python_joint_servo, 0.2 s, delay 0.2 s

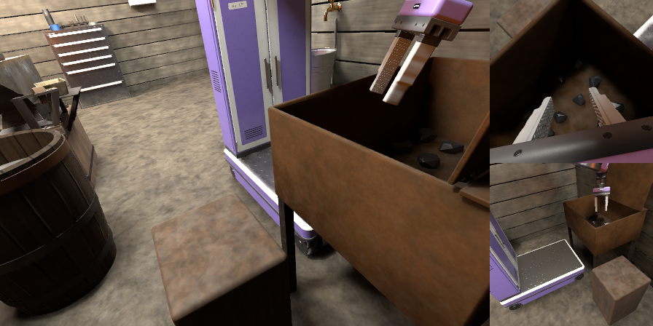R joints 84 87 -113 135 69 -98 -4, 555 -216 250, -19 -32 -93, -85 53 0, 57. Torso joints 236. Camera 852 -635 406, -79 32 -51, 45 88 -13
arm.servo_j([1.466, 1.516, -1.979, 2.352, 1.206, -1.706, -0.074])
arm.gripper.move(0.057)
torso.move(0.236)

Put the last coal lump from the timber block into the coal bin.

arm.servo_j([1.468, 1.564, -1.923, 2.372, 1.283, -1.715, -0.075])
